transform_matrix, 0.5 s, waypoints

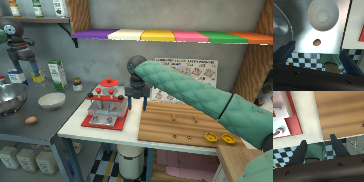R 736 -115 146, 1 0 -100, 23 -97 0, 58. L 673 458 269, 0 0 -100, 0 -100 0, 110. Base. Camera 202 -290 551, 83 28 -49, 32 -95 1
right matrix: 0.972 0.233 0.008 0.736 0.233 -0.972 0.001 -0.115 0.008 0.000 -1.000 0.146; gripper: 0.058
left matrix: 1.000 0.000 -0.002 0.673 0.000 -1.000 0.000 0.458 -0.002 0.000 -1.000 0.269; gripper: 0.110
base: 0.000 0.000 0.000

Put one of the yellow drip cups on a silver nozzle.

right matrix: 0.977 0.212 0.005 0.764 0.212 -0.977 0.003 -0.318 0.005 -0.002 -1.000 0.127; gripper: 0.067
left matrix: 1.000 0.001 -0.002 0.674 0.001 -1.000 0.001 0.458 -0.002 -0.001 -1.000 0.270
